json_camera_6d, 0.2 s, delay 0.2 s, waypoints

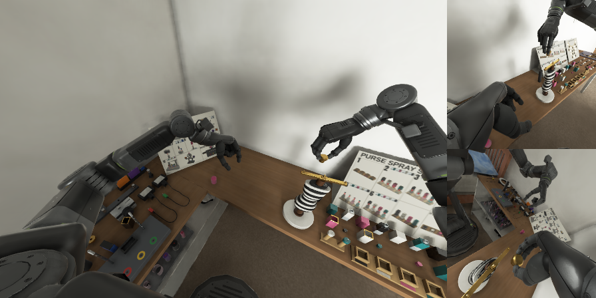R 351 23 521, 0 75 66, -99 -8 9, 19, tips 16 29 124, 23 64 125, 7 61 125, -10 43 56, -22 42 51. L 35 49 530, 38 89 26, -72 46 -52, 23, tips 15 -21 125, 15 -73 126, 6 -43 74, -10 -40 66, -21 -39 60. Base. Head 15 42. Camera 1496, 0 -75 -66
{"right": {"position": [0.351, 0.023, 0.521], "rotation": [-0.127, 0.657, -0.743, -0.992, -0.084, 0.095], "gripper": 0.019, "thumb": [0.016, 0.029, 0.124], "index": [0.023, 0.064, 0.125], "middle": [0.007, 0.061, 0.125], "ring": [-0.010, 0.043, 0.056], "little": [-0.022, 0.042, 0.051]}, "left": {"position": [0.035, 0.049, 0.530], "rotation": [0.580, -0.005, -0.815, -0.722, 0.460, -0.517], "gripper": 0.023, "thumb": [0.015, -0.021, 0.125], "index": [0.015, -0.073, 0.126], "middle": [0.006, -0.043, 0.074], "ring": [-0.010, -0.040, 0.066], "little": [-0.021, -0.039, 0.060]}, "base": [0.000, 0.000, 0.000], "head": [0.264, 0.724]}

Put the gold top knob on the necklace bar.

{"right": {"position": [0.366, 0.026, 0.524], "rotation": [-0.396, 0.609, -0.687, -0.918, -0.264, 0.296], "gripper": 0.004, "thumb": [0.017, 0.047, 0.119], "index": [0.021, 0.052, 0.121], "middle": [0.006, 0.055, 0.123], "ring": [-0.010, 0.044, 0.055], "little": [-0.021, 0.041, 0.051]}, "left": {"position": [0.035, 0.049, 0.531], "rotation": [0.579, -0.006, -0.815, -0.722, 0.460, -0.517], "gripper": 0.023, "thumb": [0.015, -0.020, 0.125], "index": [0.015, -0.072, 0.126], "middle": [0.006, -0.043, 0.074], "ring": [-0.010, -0.040, 0.066], "little": [-0.021, -0.039, 0.060]}, "base": [0.000, 0.000, 0.000], "head": [0.266, 0.724]}
